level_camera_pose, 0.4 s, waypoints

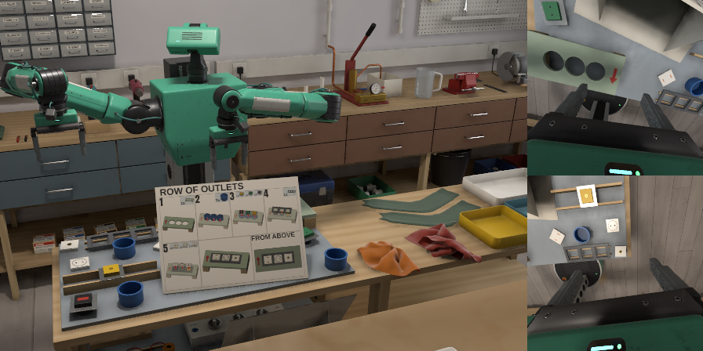R -576 576 1528, 0 100 0, -91 0 -41, 110. L -107 662 1672, 1 100 0, -91 0 -41, 89. Base. Camera 942, 0 39 92, 100 0 0
R356644632500600500409500459110 L473666668501600500409500459089 B500500500

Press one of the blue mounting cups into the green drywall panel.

L496673675501600497410500457020
